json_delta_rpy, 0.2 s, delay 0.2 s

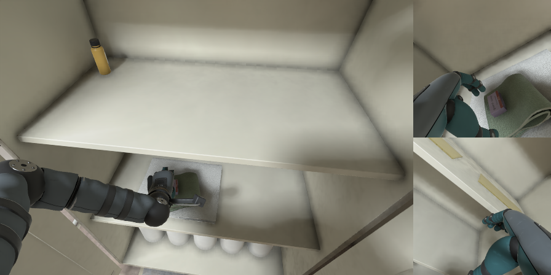R 291 -35 1314, 32 -8 -94, 94 -6 33, 96, tips 15 -12 123, 21 106 124, 4 106 125, -13 107 122, -28 104 102. L 489 180 647, 26 7 -96, -93 -25 -27, 70, tips 15 -4 124, 24 -89 126, 7 -89 126, -10 -40 65, -21 -39 59. Camera 134 12 1263, 70 9 -71, 13 -99 0

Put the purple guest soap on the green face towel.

{"left": {"position": {"x": -29.7, "y": -2.8, "z": 5.1}, "rotation": {"roll": 0.4, "pitch": -1.4, "yaw": 0.9}}}
